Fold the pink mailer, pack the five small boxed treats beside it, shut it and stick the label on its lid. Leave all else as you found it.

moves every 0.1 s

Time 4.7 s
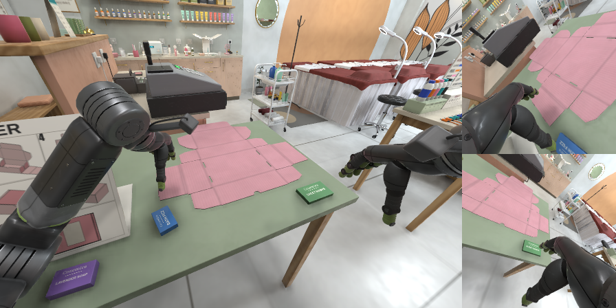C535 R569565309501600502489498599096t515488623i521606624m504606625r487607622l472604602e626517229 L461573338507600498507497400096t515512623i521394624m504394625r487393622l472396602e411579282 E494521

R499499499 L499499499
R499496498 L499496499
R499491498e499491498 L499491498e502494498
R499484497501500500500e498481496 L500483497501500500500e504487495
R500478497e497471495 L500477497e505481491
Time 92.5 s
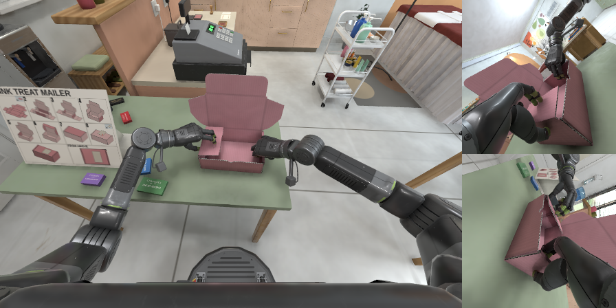C553 R530640357498588548404484525008t512534623i523556624m506557624r490543554l478542550e610596277 L476627357543586528415549480054t514489625i524420625m507420626r490459566l478461560e415620269 E500552

Lt503493500i500502500m500503499
L503503501t502492500i499504500m500504499r500500498l501499498
Lr500500497l501500497
L503503501500500502500t502492500
L504504500501503507500r500500498l500500498
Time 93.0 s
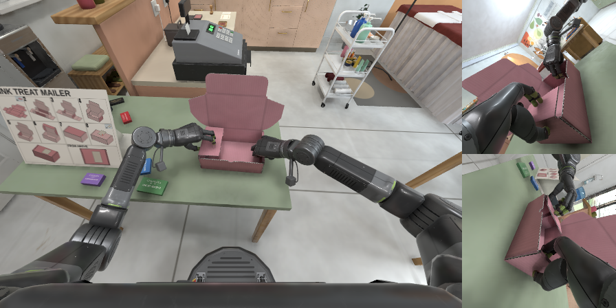C553 R530640357498588548404484525008t512534623i523556624m506557624r490543554l478542550e610596277 L476627356542587528414548481049t513488624i523423625m507424625r490460564l479461557e415620269 E500552

L505505498502506513500
L506506499503506516500
L505508500503504514500
L502512504505503509500
L498515506506502503500t503495500
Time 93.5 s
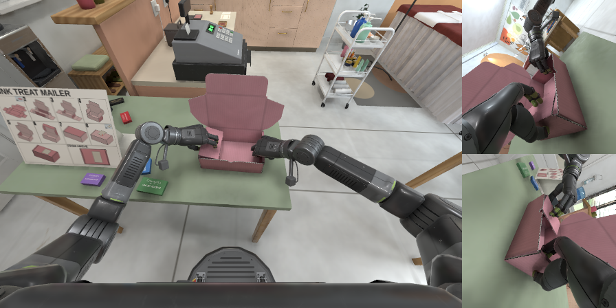C553 R530640357498588548404484525008t512534623i523556624m506557624r490543554l478542550e610596277 L477631356524592531404528491047t513486625i523424625m507424625r490460563l479461556e413617273 E500552

L496515507505501501500t503491499i500504500m500504500
L496513507504499500500t501491499i500505500m500505500
L497510508t501492499i500506499m500505499r500499499
L498508507t500492499i500507499m500505499
L497506505t500491499i500507499m499505499l500499499
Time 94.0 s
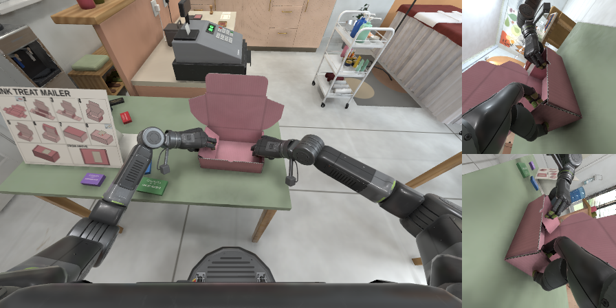C553 R530640358498588548404484525008t513534623i523556624m506557624r490543554l478542550e610596277 L475636358524590536404528493034t514479624i523429625m507430624r490459562l479461556e413618272 E500552

L497505503t500490498i500506499m499505499r500500499
L497504502t501489498i500506499m500505499
L498503502t501489498i499506499m500506499r500500499
Li499506499m500507499r500500499l500500499
L500502502t501489498i499507498m500508498r500499498
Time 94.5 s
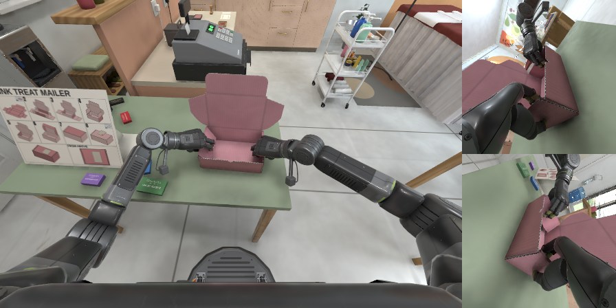C553 R530640357498588548404484524008t513534623i523556624m506557624r490543554l478542550e610596277 L474637358524590536404528493023t514472623i523434624m506433624r490459561l478460555e412618271 E500552

Lt502488497i499508498m500509497r500499498l500500498
Lt502486497i499508498m500509497
Lt502485496i499508498m499510496
L501502502t502484496i499508498m499510496
L502502502t502482495i499509498m499511496r500500499
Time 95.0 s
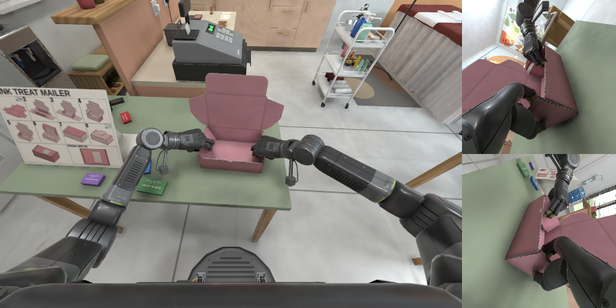C553 R530640357498588548404484524008t513534623i523556624m506557624r490543554l478542550e610596277 L474637358523590536404528493021t513471623i523437624m506435624r490458559l478460553e412618271 E500552

L503502502500501499500t503481495i499510498m500512496
hold
L502502502t504479493i499509497m499512495l501499499
Lt504477493i499509497
L502502502499500500500t504476492i499510496m499512494r499499499
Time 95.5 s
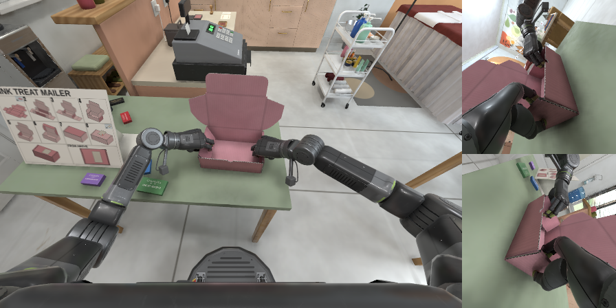C553 R530640358498588548404484525008t513534623i523556624m506557624r490543554l478542550e610596277 L474637358524590537404528493019t513471623i523438625m506437624r490458558l479459552e413618271 E500552

hold
Lt504475491i499511496m500514494l500500499
Lt504474491r500500499
hold
Lt504473491i498511496m499514493r500500499
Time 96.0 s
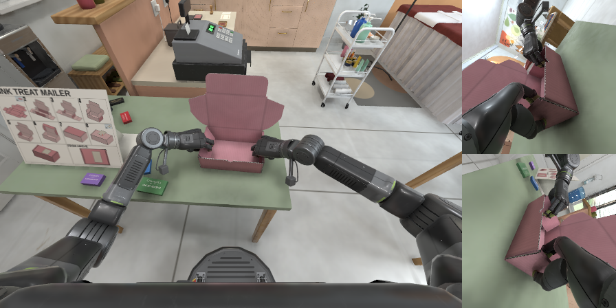C553 R530640357498588548404484525008t513534623i523556624m506557624r490543554l478542550e610596277 L474637359524590536404528493018t513471623i524439624m507437624r490457557l478459551e413618271 E500552

hold
hold
L503501501500501500500
hold
L503501501
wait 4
Lt505474490m498515492r500499499
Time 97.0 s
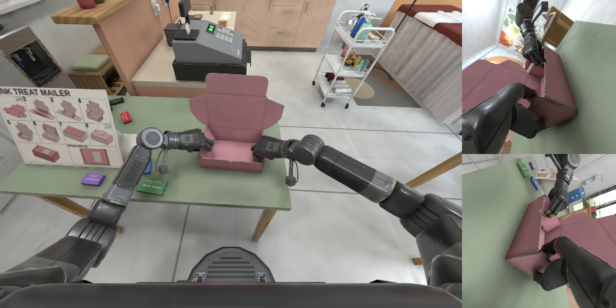C553 R530640357498588548404484525008t513534623i523556624m506557624r490543554l478542550e610596277 L474637358523590536404527493017t513470623i523439624m507437624r490457557l478459551e412618271 E500552

L503502502
hold
hold
hold
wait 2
L503503502
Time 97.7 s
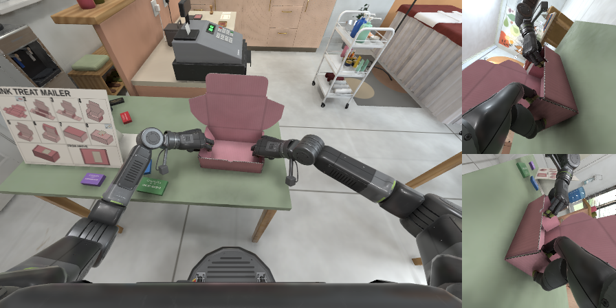C553 R530640357498588548404484525008t513534623i523556624m506557624r490543554l478542550e610596277 L474637358523590536404527494017t513470623i523439624m506437624r490457556l478459551e413618271 E500552

L503506502
L503508501
L503511501
L503513501
L503515501t506477492m499515492l500499500
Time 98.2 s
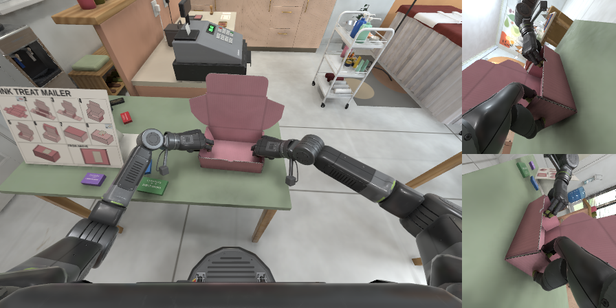C552 R530640358498588547404484525008t513534623i523556624m506557624r490543554l478542550e610596277 L474638359524590538404528494014t512468622i523440624m506438624r490456556l478459551e413618272 E500552

L503517501498500502500t506475490m499512495
L503519501498500505500
L502519501497501508500
L501520501496501509500
L501521501496500509500
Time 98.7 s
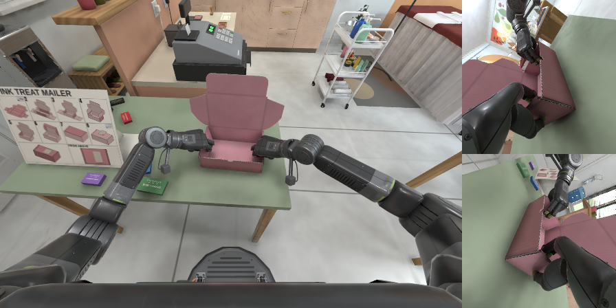C552 R530640358498588547404484525008t513534623i523556624m506557624r490543554l478542550e610596278 L473639360514591538402518494010t513466621i523442623m506439623r490456555l478458551e412617274 E500552

L500521501496500509500
L500521501496500508500
Rt503509498i500499500m500498499 L499522500t505478492
Lt505479492
hold
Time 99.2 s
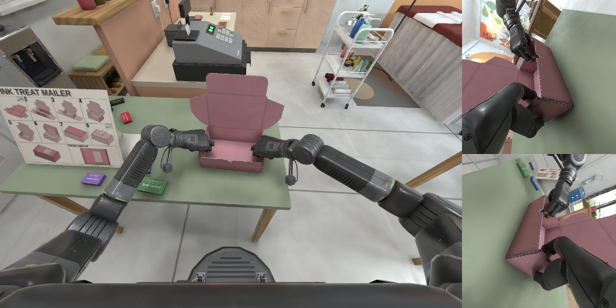C552 R530640359498588547404484525007t513534623i523555624m506557624r490543554l478542550e610596278 L473639360506592539401510493005t513464621i522446622m506442623r490456555l478458551e412616276 E500552

hold
Lt504485495i500501500m500504498
L500522500t504489497i500498501m500502499
L500523500t504492498i500497501m500501500
Lt504493499i500497501m501500500
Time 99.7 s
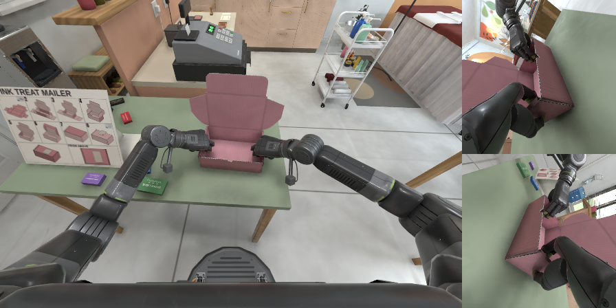C552 R530640359498588547404484525007t513534623i523555624m506557624r490543554l478542550e610596278 L473640360506592539401509493007t513465622i522444623m506442623r490456555l478458551e412616276 E500552

Lt504494499i500497501m500499500
L499522500t504495499
Li500498500m500499500
Lt503495499m500499500
Lt503492499i500502500m500503500
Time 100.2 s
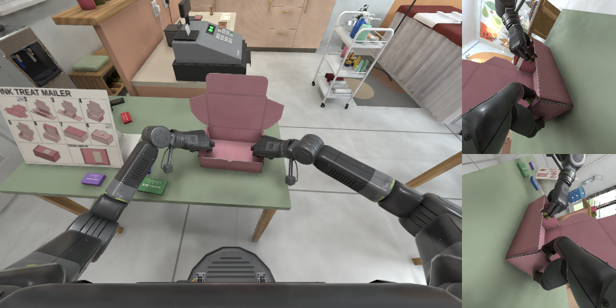C552 R530640358498588547404484525007t513534623i523555624m506557624r490543554l478542550e610596278 L473640360506592538401510493011t513467623i522441624m506441623r490456555l478458551e412616275 E500552

L500501503500500500500m500503500
hold
Lt503492498i500503500m500503500
Lt502492498m500504499
hold
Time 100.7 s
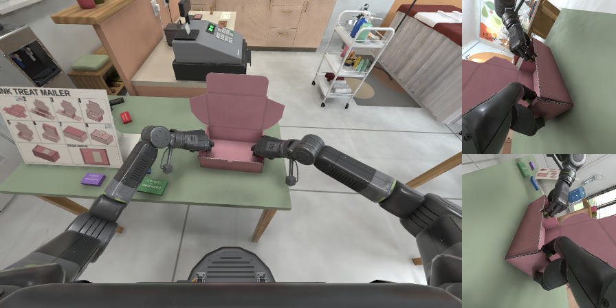C553 R530640358498588547404484525007t513534623i523555624m506557624r490543554l478542550e610596277 L473640359506592539401509493007t514466623i522445624m506443624r490456556l478458551e412616274 E500552

L501505502499500499500t502491498i500501500m500504499
L501515503498500498500
L502523503
L501524503497499500500
hold
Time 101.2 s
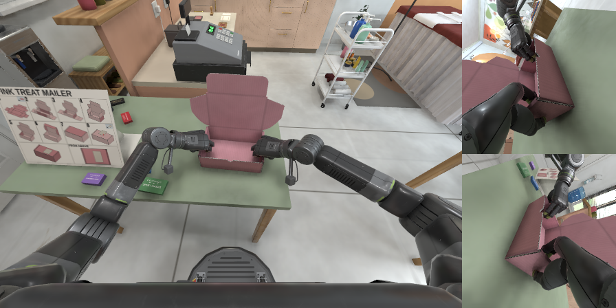C552 R530641359498588547404484525007t513534623i523555624m506557624r490543555l478542550e610596278 L473640361508591540401512493007t513467624i522446624m506444624r490456555l478458551e412617275 E500552

R501525497
hold
Rt503508498 Lt502491498
Rt501503499m500499500r500500501 Lt501496499m500501500
Rt500499500m500501500 Lt500501500m500499500r500500501
Rt500499500i500501500 Li500499500r500500501
Rt500499500i500502500m500502500 Lt500501500i500498500m500498500r500500501
Rt500498500i500503500m500503500r500500501 Lt500501500i500497500m500497500
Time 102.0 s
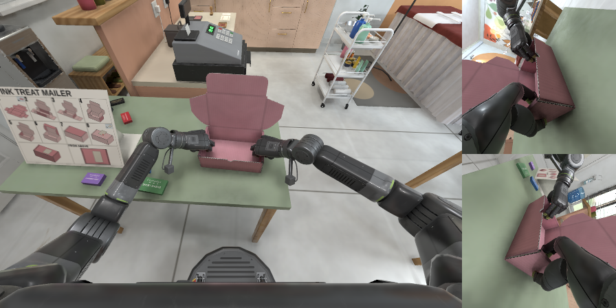C552 R529640359497588548404484525010t512532623i523556624m506558624r491544554l478542550e609596279 L474640361508591541401512493011t513471624i522445624m506443624r490457553l478458551e412617275 E500552

Rt500496500i500505500m500504500 Lt500502499i500495500m500495500
Rt502490500i501511501m500510501r499499504l500498504 Lt502508500i501487501m500488501r500501506l501502503
Rt502492501i501511502m500510501r499497509l500499503 Lt502510499i501487501m500489501r500502512l500501503
Rt502495501i501509501l501498506 Lt502506500i501490501m500492501r500502513l500501504
R502526497r499498514l501499503 Lt501501501m500496501r500502513l500501502
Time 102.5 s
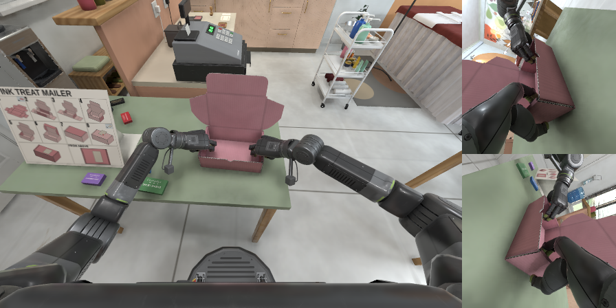C552 R530640359497588548405483525032t514523624i524569625m506570625r490541557l478540554e610596279 L474640361509591541401512493034t515480624i523431625m506431625r490459556l478459554e412617275 E500552

Ri500502500m500501500r499499513l500500502 L499524502t500498501r499500512l501502504
Rr499500514l500500502 L500524502r499500513
R500519498r500502513 L500515500495501502500r499499513l501501503
R500508497m500501500r500502513 L499503496496501502500r500499513
R499498498495500497500r500503513l501500502 L500492496r500498513l501500502
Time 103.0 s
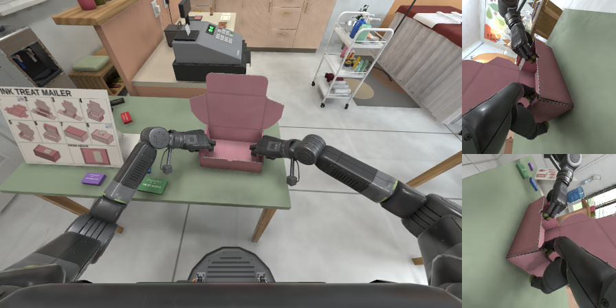C552 R530640357497588547405484525033t514523624i524571625m506571625r490538564l478540558e611595277 L473639360508591540401512493034t515478625i524429625m506429626r490461565l478461559e411616274 E500552

R498487499r499503511 L500482498r500496512
R498469498r499503509 L499466500
R500450498r500500502l500499501 L498451498r500500496
R504448496497502501500r501499493 L495451495497497500500r500502491
R508457495494506503500r501499491 L492458492493493498500
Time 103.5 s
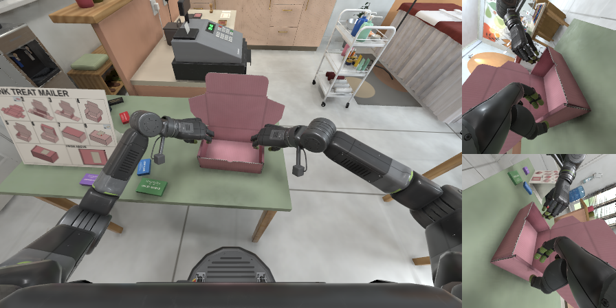C553 R531623354499590543405486527034t514523624i524571625m506572625r490540574l479539560e613589278 L472622357507593537401511492034t515478625i524429625m506429626r490459571l479461560e408611277 E500552

R512470493491510505500 L487469490489490497500
R514477491489513506500 L483476488486488496500r500500498
R516482489488514506500r500500498 L481481487485486496500e494496500
R516481487487514507500 L482481487486486495500
R511487490491510505500 L488487490490490497500
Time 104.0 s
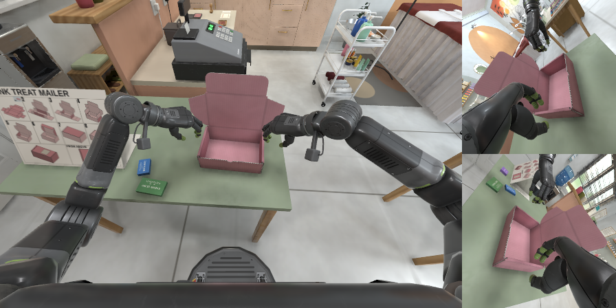C553 R538612349497597526415484549034t514523624i524571625m506572625r490540566l479539560e618583275 L464609351508598517406514468034t515478625i524429625m506429626r490460566l479461560e404608278 E500552

R505494495496505502500 L495494495
L499499499
hold
hold
hold
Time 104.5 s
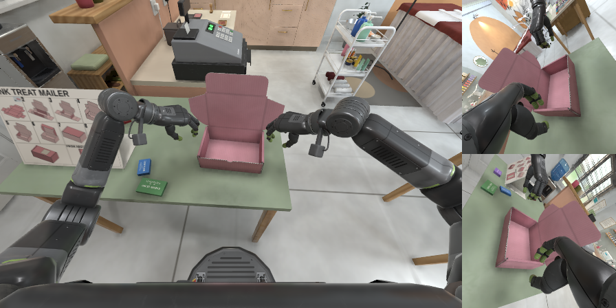C553 R540610348496597523417484554034t514523624i524571625m506572625r490540566l479539560e619582275 L463608350508599513408513464034t515478625i524429625m506429626r490460566l479461560e404607279 E500552

hold
R500500498 L500499497
L499499496
R500500498 L499499497
hold
hold
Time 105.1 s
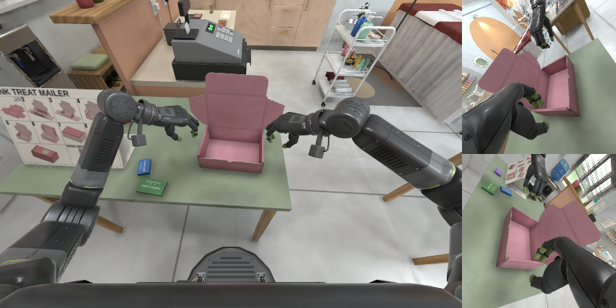C553 R540611348496597523417484553034t514523624i524571625m506572625r490540566l479539560e619582274 L463607349508599513408513464034t515478625i524429625m506429626r490460566l479461560e403607278 E500552

hold
Rt500498500i500503501
Rt500489502i500512503m500507502r500499505l501500502
Rt500477501i499525501m499519502r499505532l502496516
Rt501474500i498526499m498525502r497535553l498515541
Rt501476497i498522496m498525499r497558548l493548544
Ri498511497m499517498r499555523l490564525
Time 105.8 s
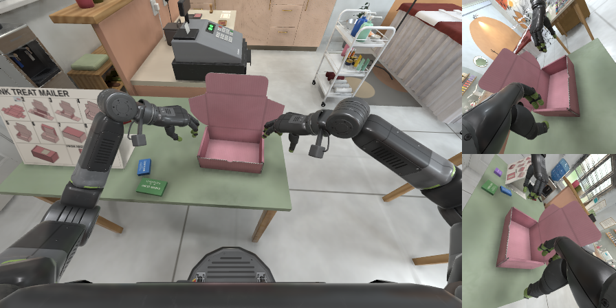C553 R540611348496597523417484553083t515498626i522598626m505593628r489557612l479542592e619582274 L463607349508599513408513464034t515478625i524429625m506429626r490460566l479461560e403607278 E500552

Rr500535502l495545504
Rm500504499r500516498l499523493
Rl501509495
Lt500502500i500496501m500499500
Lt500510501i500488502m500492501r500501505l500500502
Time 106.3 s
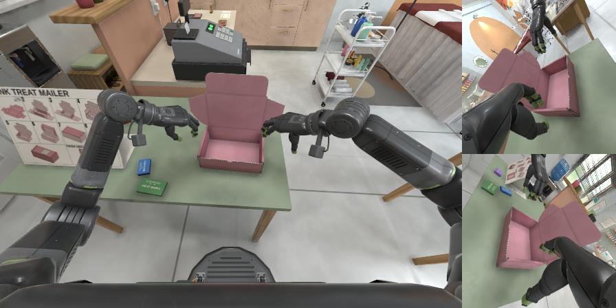C553 R540611348496597523417484553096t515488623i521603625m504606625r487606622l473600604e619582274 L463607349508599513408513464034t515478625i524429625m506429626r490460566l479461560e403607278 E500552

Lt500522501i499475502m499481502r499495531l501502517
Lt500528499i498474499m498473501r497465553l498485541
Lt500524497i497479496m498479500r498442547l494452544
Li498489497m498483498r499444523l490437524
Lm499491498r500470504l495455504
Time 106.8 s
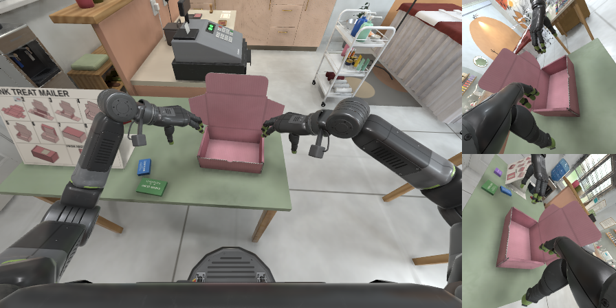C553 R540611348496597523417484553096t515488623i521603625m504606625r487606622l473601604e619582274 L463608349508599513408513464096t515510624i521396624m504399627r488409623l473419609e403607278 E500552

Lr500486498l499477493
Lr500491498l501491496
hold
Lr500497500
hold
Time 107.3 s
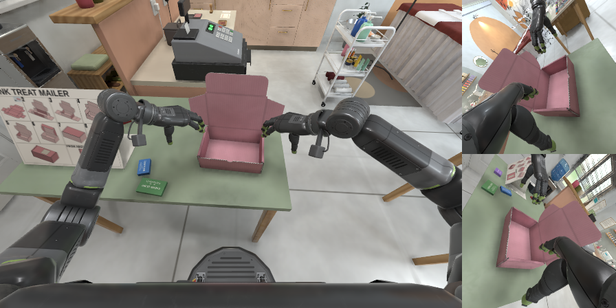C553 R540611348496597523417484553096t515488623i521603625m504606625r487606622l473601604e619582274 L463608349508599513408513464096t515512623i521394624m504394625r488393622l472396602e403607278 E500552

hold
hold
L481507497498502500500t500490501i500505501m500505500r500505500l500503502
L462515495495504501500i500510501m500511500r500511500l500507504
L451520495494506502500t500491501i500512501m500512500r500511500l501508504
L452520494495506502500t500493500i500505500m500510500r500510500l501508504
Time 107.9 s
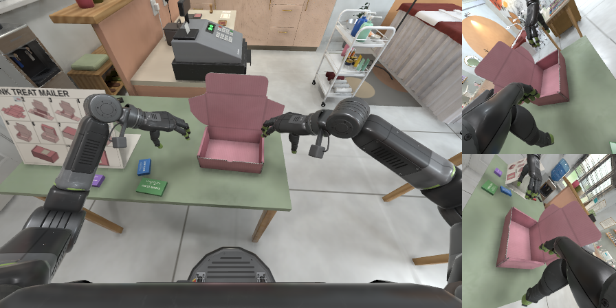C553 R540611348496597523417484553096t515488623i521603625m504606625r487606622l473601604e619582274 L449614348507599507405509469081t515501624i521406626m504405625r488404622l472403606e398606274 E500552

L452520494495506502500i500504500m500505500r500504500l500503501
L451520493495506502500t500494501i500502500m500501500r500503500l500503501
L451519493494506502500t501487501i500508501m500503500
L453519493494506502500t500501500i500502500m500501500
L454519493495506502500t500504500
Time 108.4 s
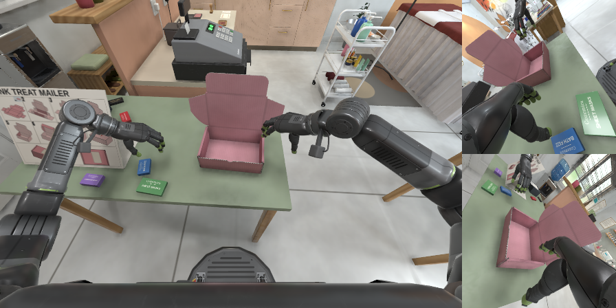C553 R540611348496597523417484553096t515488623i521603625m504606625r487606622l473601604e619582274 L426623344505600498403504478065t515491625i521412626m504410625r488408622l472407607e389601269 E500552

L457517493495505502500
L473510495497503502500
L490503497
hold
hold
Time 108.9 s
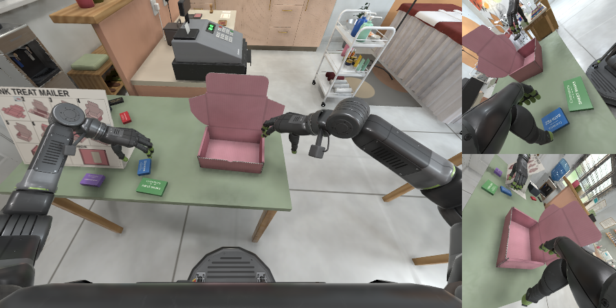C553 R540611348496597523417484554096t515488623i521603625m504606625r487606622l473601604e619582274 L414628342503600493402501482073t515498625i521410626m504409625r488408622l472407607e386599268 E500552

hold
L500499500
L500502500
L500515499
L500530499500499500500
L499534499
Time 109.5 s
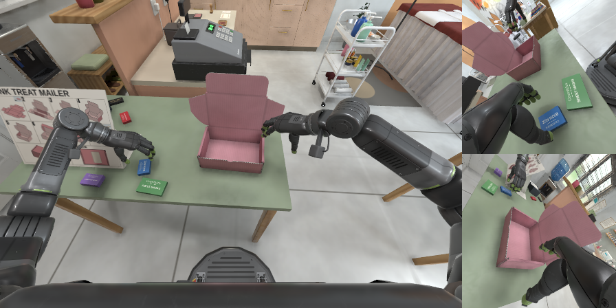C553 R540611348496597523417484553096t515488623i521603625m504606625r487606622l473601604e619582274 L414634342503600493402501482073t515498625i521410626m504409625r488408622l472407607e387601267 E500552

L499529500
L500520500
L501513500
L500506499
hold
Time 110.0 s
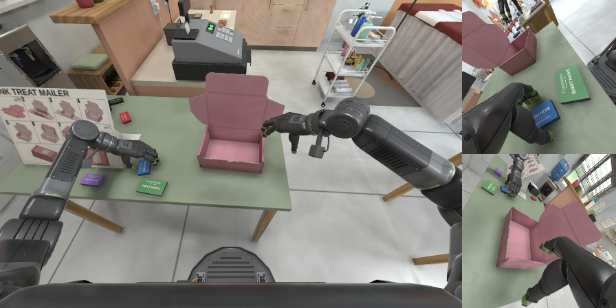C553 R540611348496597523417484553096t515488623i521603625m504606625r487606622l473601604e619582274 L414644343503600493402501481073t515498625i521410626m504409625r488408622l472407607e389603267 E500552

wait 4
L501498500
hold
L501498500
hold
hold
hold
Lt500497500i500504500m500505500r500504500l500510502
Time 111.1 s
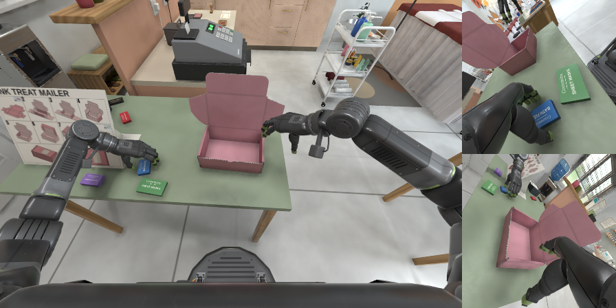C553 R540611348496597523417484553096t515488623i521603625m504606625r487606622l473601604e619582274 L414644343503600493402501481073t515498625i521410626m504409625r488408622l472407607e389603267 E500552

hold
Li500504500m500505500r500504500l500508501
Lt500498500i500504500m500505500r500504500l500505500
Lt500498500i500504500m500505500r500505500l500504500
Lt500498500i500505500m500505500r500505500l500505500
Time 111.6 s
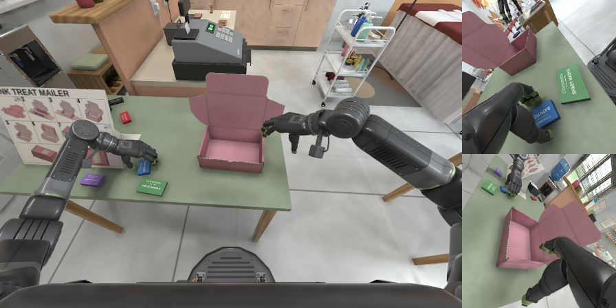C553 R540611348496597523417484553096t515488623i521603625m504606625r487606622l473601604e619582274 L414644343503600493402501481063t515494625i521416625m504417625r488415622l472419609e389603267 E500552

Lt500497500i500505500m500505500r500505500l500505500
Li500505500m500505500r500505500l500505500
Lt500497500i500505500m500505500r500505500l500505500
Lt500497500i500505500m500505500r500505500l500505500
Lt500496500i500505500m500505500r500505500l500505500
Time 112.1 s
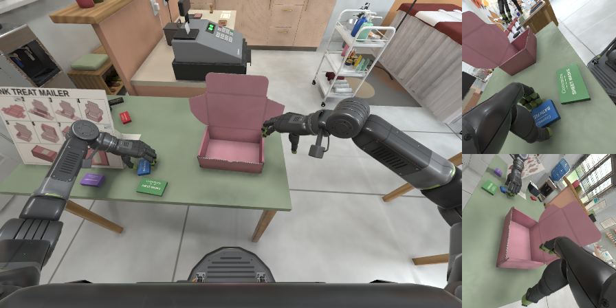C553 R540611348496597523417484553096t515488623i521603625m504606625r487606622l473601604e619582274 L414644343503600493402501481051t515490625i521424626m504425625r488423622l472427609e389603267 E500552

Lt500496500i500505500m500505500r500505500l500505500
Lt500495500i500506500m500505500r500505500l500505500
Lt500495500i500505500m500505500r500506500l500505500
Lt500499500i500506500m500500499r500506500l500505500
Lt500495499i500502499m500501499r500506500l501500500
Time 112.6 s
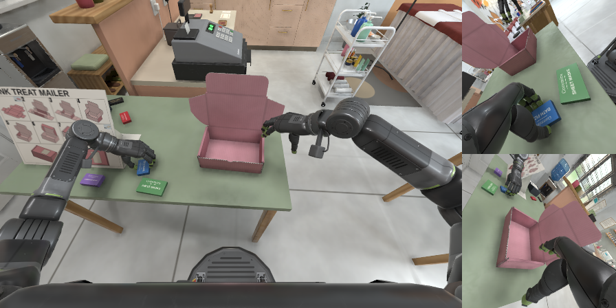C553 R540611348496597523417484553096t515488623i521603625m504606625r487606622l473601604e619582274 L414644343503600493402501481042t515488625i521430626m504430626r488431622l472435609e389603267 E500552

Lt500489499i500503499m500502499r500501499
Lt501484498i500504499m500503500r500502499
L500496499t500485498i500505499l500499500
L500491499i500507498m500505499r500502500l500501500
L500480500i500508498
